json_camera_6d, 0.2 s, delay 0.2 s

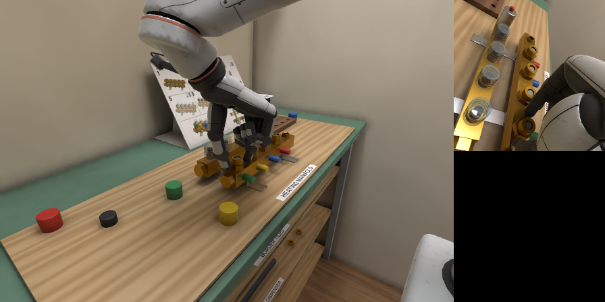R 23 17 544, 2 91 41, 81 -25 54, 21, tips 20 37 176, 21 96 178, 9 62 100, -15 59 86, -31 57 79. Base. Camera 321, -2 -91 -41
{"arm": {"position": [0.023, 0.017, 0.544], "rotation": [-0.592, -0.320, 0.740, 0.806, -0.252, 0.535], "gripper": 0.021, "thumb": [0.020, 0.037, 0.176], "index": [0.021, 0.096, 0.178], "middle": [0.009, 0.062, 0.100], "ring": [-0.015, 0.059, 0.086], "little": [-0.031, 0.057, 0.079]}, "base": [0.000, 0.000, 0.000]}

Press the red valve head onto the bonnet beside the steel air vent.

{"arm": {"position": [0.021, -0.007, 0.531], "rotation": [-0.578, -0.323, 0.750, 0.816, -0.248, 0.522], "gripper": 0.022, "thumb": [0.022, 0.035, 0.176], "index": [0.021, 0.097, 0.178], "middle": [0.008, 0.062, 0.104], "ring": [-0.014, 0.058, 0.092], "little": [-0.030, 0.056, 0.084]}, "base": [0.000, 0.000, 0.000]}
